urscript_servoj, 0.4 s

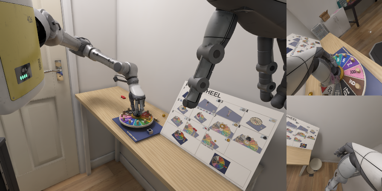R joints 45 83 -12 118 -101 91 -138, 514 -333 438, 0 0 -100, 100 0 0, 104, tips 9 -10 133, 25 112 135, 7 113 135, -11 113 131. L joints 15 73 -38 122 81 -45 -29, 473 320 80, 1 0 -100, -38 92 0, 30, tips 15 -27 134, 26 -69 135, 7 -77 135, -11 -44 66. Torso joints 824. Base. Camera 359 -524 519, 17 91 -38, 99 -16 5
servoj([0.7938, 1.4484, -0.2099, 2.0613, -1.7703, 1.5807, -2.4076]) # right
rq_move(0) # right
set_thumb([0.009, -0.010, 0.133]) # right
set_index([0.025, 0.112, 0.135]) # right
set_middle([0.007, 0.113, 0.135]) # right
set_ring([-0.011, 0.113, 0.131]) # right
servoj([0.2567, 1.2777, -0.6666, 2.1371, 1.4076, -0.7937, -0.5093]) # left
rq_move(181) # left
set_thumb([0.015, -0.027, 0.134]) # left
set_index([0.026, -0.069, 0.135]) # left
set_middle([0.007, -0.077, 0.135]) # left
set_ring([-0.011, -0.044, 0.066]) # left
set_torso([0.824])
set_base([0.000, 0.000, 0.0000])

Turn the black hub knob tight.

servoj([0.7934, 1.4491, -0.2089, 2.0622, -1.7695, 1.5807, -2.4070]) # right
servoj([0.4549, 1.2126, -0.7242, 1.9627, 1.7804, -1.1392, -1.1715]) # left
rq_move(187) # left
set_thumb([0.014, -0.028, 0.133]) # left
set_index([0.025, -0.068, 0.134]) # left
set_middle([0.007, -0.073, 0.134]) # left
set_ring([-0.011, -0.045, 0.067]) # left
set_base([0.000, 0.000, 0.0002])
